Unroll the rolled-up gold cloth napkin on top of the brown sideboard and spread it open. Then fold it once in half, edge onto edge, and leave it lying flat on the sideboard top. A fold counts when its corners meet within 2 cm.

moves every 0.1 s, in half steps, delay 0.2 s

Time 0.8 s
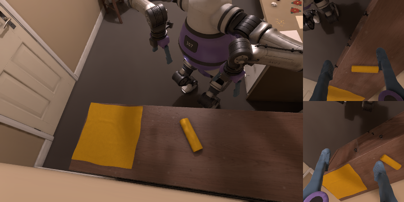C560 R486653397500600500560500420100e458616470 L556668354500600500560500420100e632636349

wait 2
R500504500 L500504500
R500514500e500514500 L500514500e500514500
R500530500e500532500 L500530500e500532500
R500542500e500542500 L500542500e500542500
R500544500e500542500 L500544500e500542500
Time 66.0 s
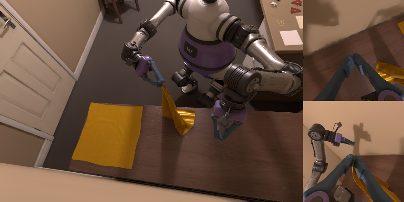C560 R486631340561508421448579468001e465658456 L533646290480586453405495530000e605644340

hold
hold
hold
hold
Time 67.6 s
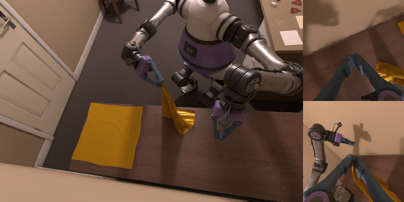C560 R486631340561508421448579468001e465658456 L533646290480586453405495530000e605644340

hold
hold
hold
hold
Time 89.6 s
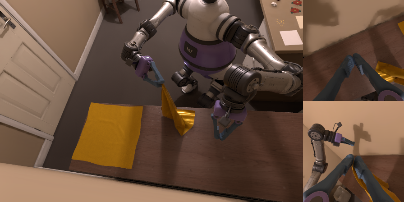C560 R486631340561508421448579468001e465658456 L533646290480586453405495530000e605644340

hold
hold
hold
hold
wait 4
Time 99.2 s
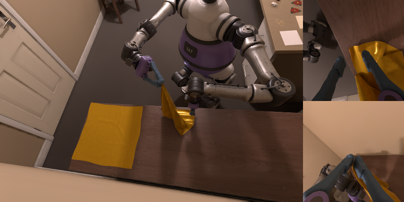C560 R486631340561508421448579468001e465658456 L521708347500600500477500403041e600660338

L513538525500508500482
L510542515500506500500
L502536500
L500528496
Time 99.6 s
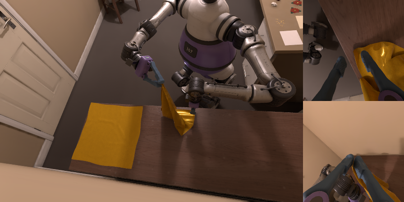C560 R486631340561508421448579468001e465658456 L522714350500600500474500403026e601662338

L500520498500500500493
L500512498
L497508494500500500493
L497504492
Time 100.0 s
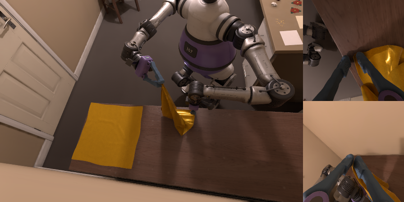C560 R486631340561508421448579468001e465658456 L522720350500600501474501404016e602664338

L497502492500500500493
L497502492
L497502492
L499502494
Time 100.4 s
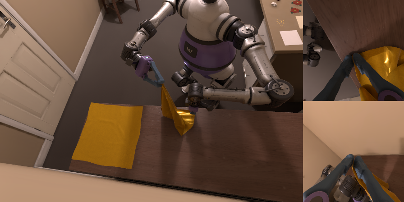C560 R486631340561508421448579468001e465658456 L522720348500600501474501404001e601664338

L500502496
L500498498
L500496498
L500496500
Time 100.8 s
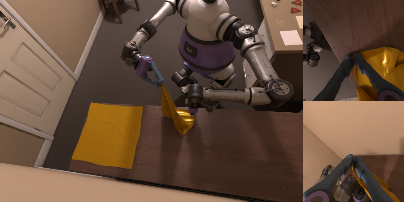C560 R486631340561508421448579468001e465658456 L522720347500600501474501404001e601664338

hold
hold
hold
hold
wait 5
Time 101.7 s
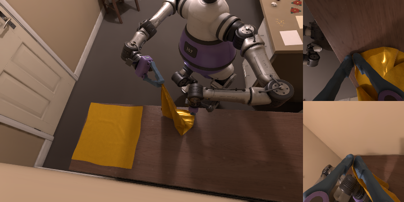C560 R486631340561508421448579468001e465658456 L522720347500600501474501404001e601664338

hold
hold
hold
hold
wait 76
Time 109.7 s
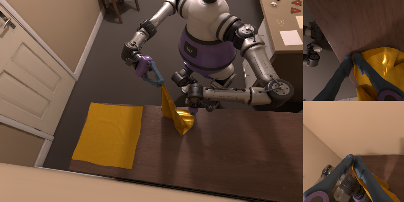C560 R486631340561508421448579468001e465658456 L522720347500600501474501404001e601664338

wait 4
R499500506493500511500 L508494497500502500500
R495498511484500522500 L517490494500504500500
R492498517480502524500 L531490489498506500500
R490500521483504526500 L540492484500506500500
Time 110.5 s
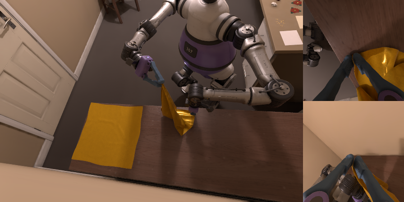C560 R486631340560509421445577467001e464658457 L522719347500600501473501404001e602664338

R491502525483502528500 L550494480500506500500
R491502525481502530500 L556498478500506500500
R491502525481502530500 L560500475500508500500
R491502525483502530500 L560500475500508498500
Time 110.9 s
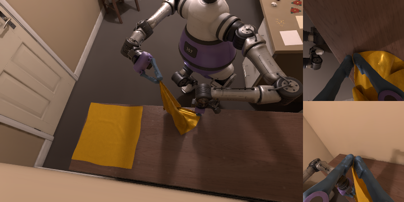C560 R484631346557510418429556457001e457662463 L532717343500600500468500405001e614663341

R492506521483502530500 L558500478500506498500
R494510519483502530500 L552502480500506500500
R496514517485500530500 L542502481500506500500
R496518515485500532500 L533502484500506500500
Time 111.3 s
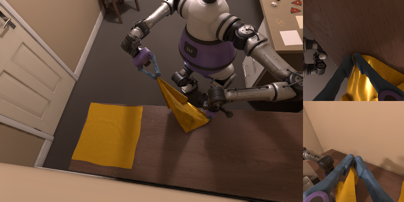C560 R482632351552511416418531453001e452665468 L545717338500600500463500407001e627662345

R495522513485502532500 L523504489
R495522511487502530500 L517504492500504498500
R497524506487502530500 L510502495
R496528502487502532500
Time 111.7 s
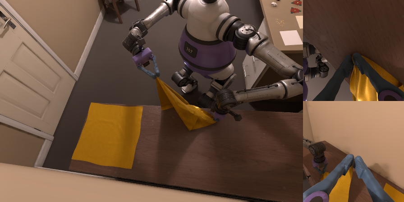C560 R481636354548513413413505452001e448668472 L552718335500600500460500409001e632661348

R496530502487500532500
R496528502487500530500
R496524500489500529500
R498518500491500527500
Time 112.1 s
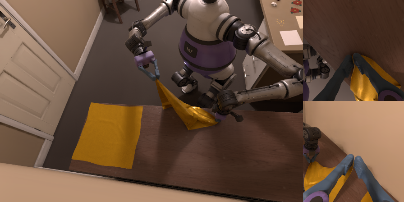C560 R480642355544515412414479453001e447671475 L553718334501600500459500409001e632661348

R500510500496500517500
R500504500499500506500
hold
hold
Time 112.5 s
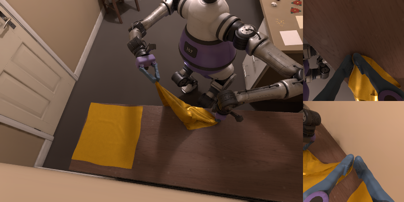C560 R480645355541517411419463455001e446671475 L553718334501600500459500409001e632661348

hold
hold
hold
hold
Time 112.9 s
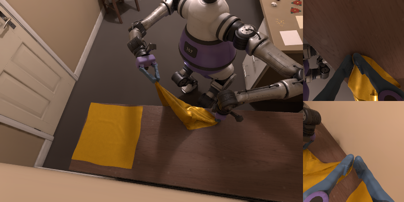C560 R480645355541517411419463455001e446671475 L553718334501600500459500409001e632661348

hold
hold
hold
hold
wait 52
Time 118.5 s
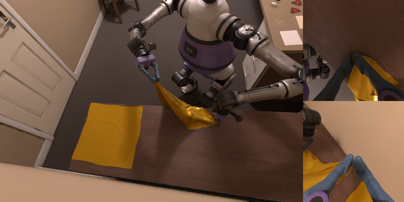C560 R480645355541517411419463455001e446671475 L553718334501600500459500409002e632661348

hold
hold
hold
hold
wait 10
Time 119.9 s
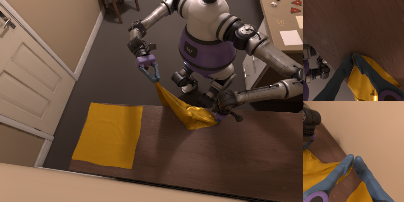C560 R480645355541517411419463455001e446671475 L553718334501600500459500409002e632661348

hold
hold
hold
hold
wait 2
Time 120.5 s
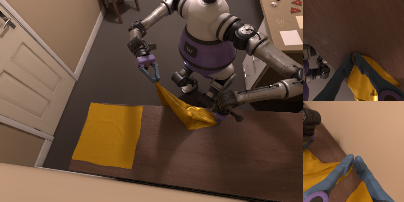C560 R480645355541517411419463455001e446671475 L553718334501600500459500409002e632661348

hold
hold
hold
hold
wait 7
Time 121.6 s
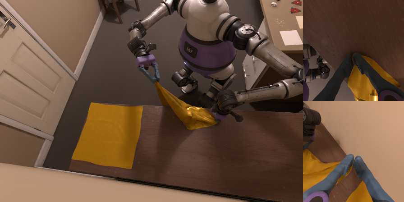C560 R480645355541517411419463455001e446671475 L553718334501600500459500409002e632661348

hold
hold
hold
hold
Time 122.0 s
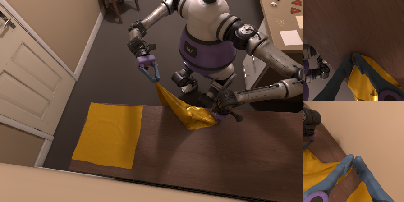C560 R480645355541517411419463455001e446671475 L553718334501600500459500409002e632661348

hold
hold
hold
hold
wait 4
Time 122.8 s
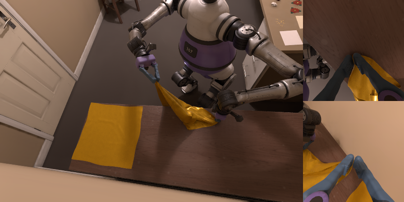C560 R480645355541517411419463455001e446671475 L553718334501600500459500409002e632661348

hold
hold
hold
hold
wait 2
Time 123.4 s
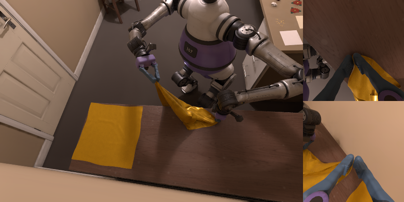C560 R480645355541517411419463455001e446671475 L553718334501600500459500409002e632661348

hold
hold
hold
hold
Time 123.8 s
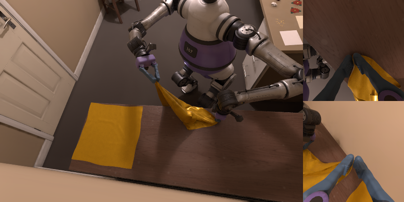C560 R480645355541517411419463455001e446671475 L553718334501600500459500409002e632661348

hold
hold
hold
hold
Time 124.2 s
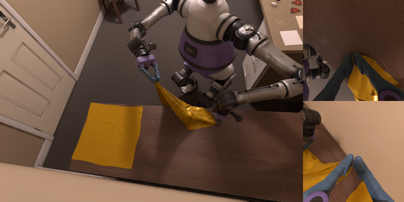C560 R480645355541517411419463455001e446671475 L553718334501600500459500409002e632661348

hold
hold
hold
hold
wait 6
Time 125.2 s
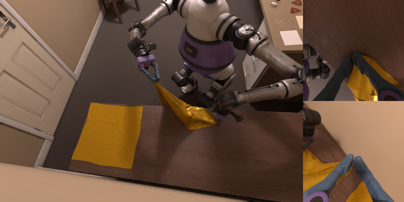C560 R480645355541517411419463455001e446671475 L553718334501600500459500409002e632661348

hold
hold
hold
hold
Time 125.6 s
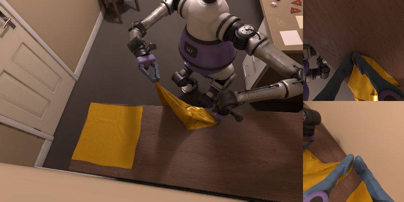C560 R480645355542517411419463455001e446671475 L553718334501600500459500409002e632661348

hold
hold
hold
hold
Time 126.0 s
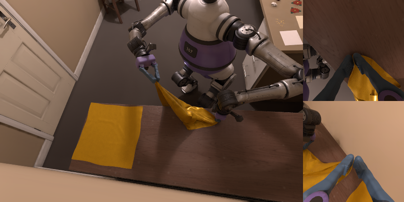C560 R480645355541517411419463455001e446671475 L553718334501600500459500409002e632661348

hold
hold
hold
hold
hold
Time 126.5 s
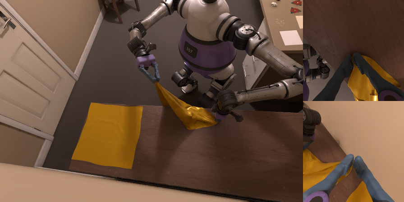C560 R480645355541517411419463455001e446671475 L553718334501600500459500409002e632661348

hold
hold
hold
hold
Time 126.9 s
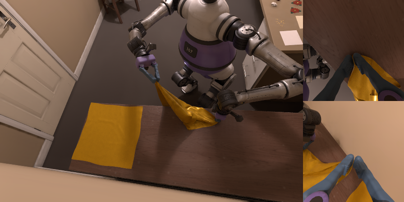C560 R480645355542517411419463455001e446671475 L553718334501600500459500409002e632661348

hold
hold
hold
hold
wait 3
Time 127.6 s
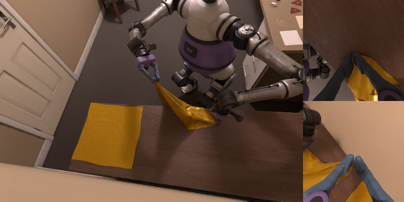C560 R480645355541517411419463455001e446671475 L553718334501600500459500409002e632661348

hold
hold
hold
hold
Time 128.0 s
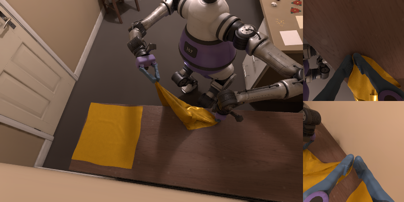C560 R480645355541517411419463455001e446671475 L553718334501600500459500409002e632661348

hold
hold
hold
hold
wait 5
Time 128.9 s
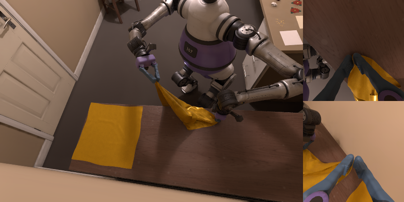C560 R480645355541517411419463455001e446671475 L553718334501600500459500409002e632661348

hold
hold
hold
hold
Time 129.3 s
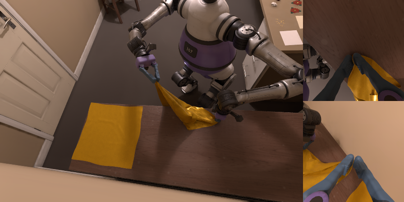C560 R480645355541517411419463455001e446671475 L553718334501600500459500409002e632661348

hold
hold
hold
hold
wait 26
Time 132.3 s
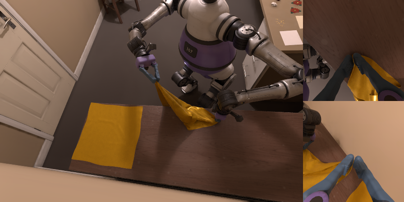C560 R480645355541517411419463455001e446671475 L553718334501600500459500409002e632661348

hold
hold
hold
hold
hold
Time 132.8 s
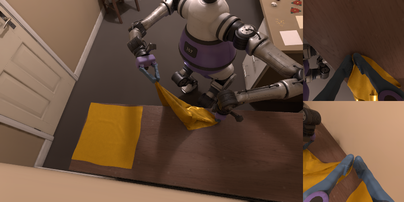C560 R480645355541517411419463455001e446671475 L553718334501600500459500409002e632661348

hold
hold
hold
hold
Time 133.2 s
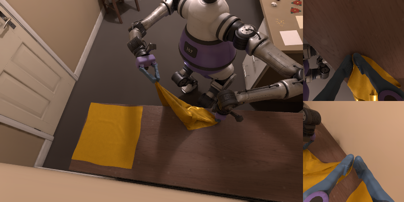C560 R480645355541517411419463455001e446671475 L553718334501600500459500409002e632661348

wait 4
R493504491499504508500e504500496 L499500492500504500500
R486510481498510516500 L496500482500508500500
R478518468498516518500 L491500475500510500500
R469526455500518520500 L489500471500512500500
R464536448500520522500 L486500467500514500500
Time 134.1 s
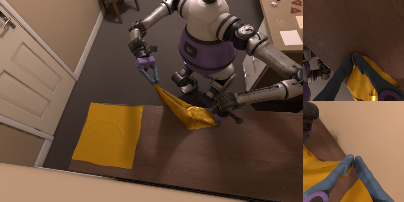C560 R478647352535519409420456460001e447671474 L552718332501600500455500411002e631662347

R464540444502522522500 L484500465500514500500
R465546441504520522500 L485500469500514500500e481496488
R467550441504518522500 L485500471498512502500e481494490
R474558448504514522500 L485500473498512502500
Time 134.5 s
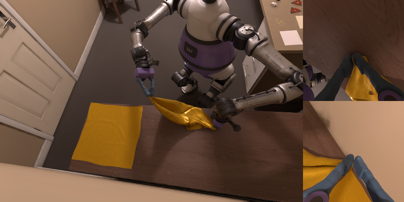C560 R470655340518525405423444471001e451667469 L549718325501600501446501416002e627662345

R481564458507508523500 L488502479500510500500
R495568468507502523500 L490500485500506500500
R510572477507498523500 L493500491500504500500
R522574483507496523500
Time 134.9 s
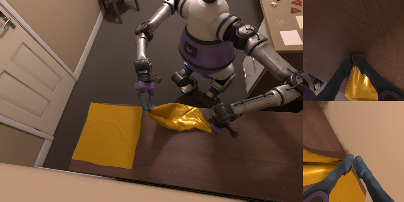C560 R465670328505532405433431473001e460667460 L546718319500600500439500421002e622662343

R533576488507494523500
R541576492505494524500
R550576495504492522500
R554572496504492522500
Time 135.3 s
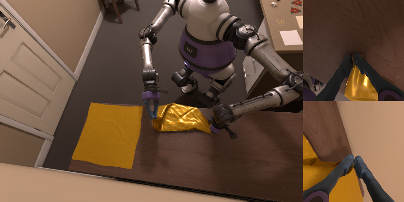C560 R471685326503536407446422468001e464670457 L545718319500600500438500421002e622662343

R554566498504492520500 L500500500500502500500
R548558501504492518500
R541550506504492518500
R535542508506492517500
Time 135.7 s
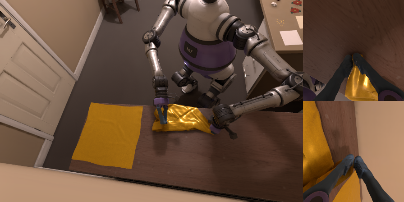C560 R482701325503539408461416463001e469676455 L545718318500600500438500422002e622662343

R529534511506494515500
R519518508503496508500
hold
hold
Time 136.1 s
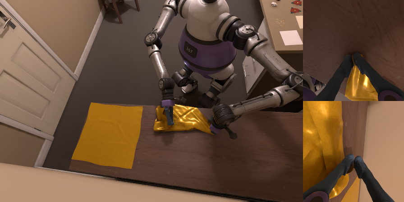C560 R490709327503542409473413459001e471680455 L545718318500600500438500422002e622662343

hold
hold
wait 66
R500500502500500502513
R500496504500500502517
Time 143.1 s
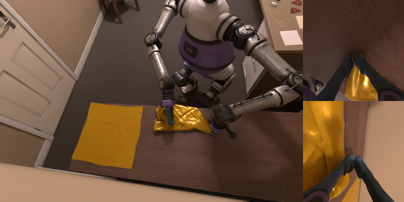C560 R490709327503542409473413458001e471680455 L545718319500600500438500422002e622662343

R501492506500500500500
R499488512500500500517 L500500498
R499478526498494502500 L501500494500504500500
R500468540495488507504 L501500490500508500500
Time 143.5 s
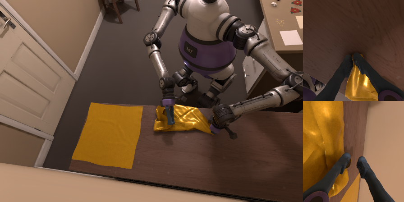C560 R490708329503542410474413458022e469680456 L545718318500600500438500422002e622662343

R500466558493484509500 L500500484500510500500
R504470572491482509504 L500500480500512500500
R503476584487480511500 L499500476500512500500
R504484590485478512500 L499500472498514500500
